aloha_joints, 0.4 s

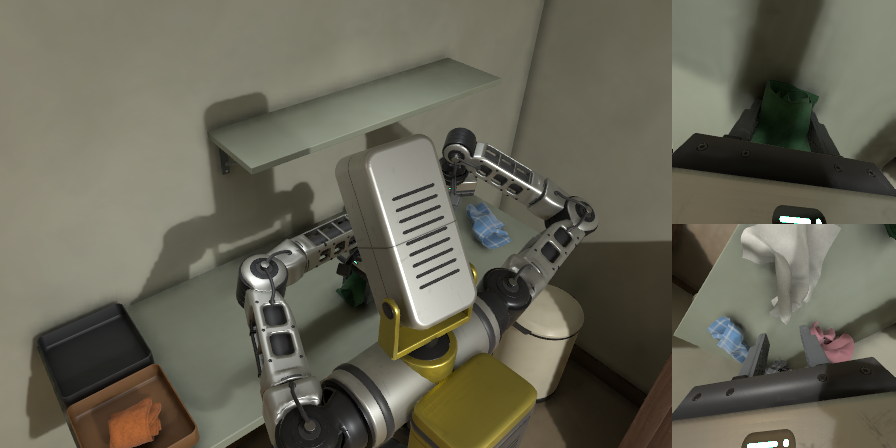R joints 107 86 -75 118 -87 112 -116, 343 -409 157, 20 -13 -97, 55 84 0, 44. L joints 100 -18 -95 70 95 -86 2, 376 -174 24, 10 1 -99, 99 8 10, 59. Torso joints 223. Base. Camera -303 468 917, 61 -52 -60, -65 -76 0
[1.737, -0.321, -1.664, 1.221, 1.666, -1.499, 0.040, 0.54, 1.864, 1.503, -1.306, 2.065, -1.511, 1.947, -2.027, 0.40, 0.223, 0.000, 0.000, 0.000]

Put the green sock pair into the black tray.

[1.739, -0.318, -1.661, 1.228, 1.667, -1.500, 0.043, 0.43, 1.864, 1.503, -1.306, 2.065, -1.511, 1.947, -2.027, 0.40, 0.223, 0.000, 0.000, 0.000]
